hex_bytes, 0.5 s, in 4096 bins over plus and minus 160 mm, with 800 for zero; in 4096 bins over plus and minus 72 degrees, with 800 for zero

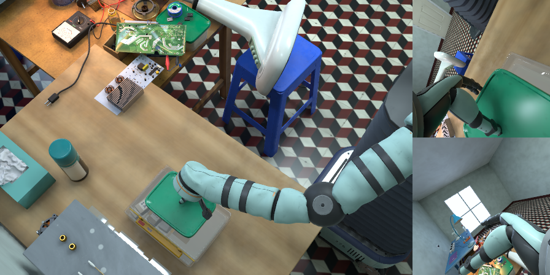R 223 674 809, -99 12 -3, -3 -3 100, 81, tips 13 -10 103, 18 89 104, 3 89 105. L -75 1123 407, -45 89 -8, -58 -36 -73, 73, tips 12 5 104, 18 -80 105, 4 -80 105. Camera 1254, -3 89 45, 100 4 0

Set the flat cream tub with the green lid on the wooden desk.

7FF8008068008008000008008008008008008008008008007F26457C56B380A8664C68057D0804800800800800800800
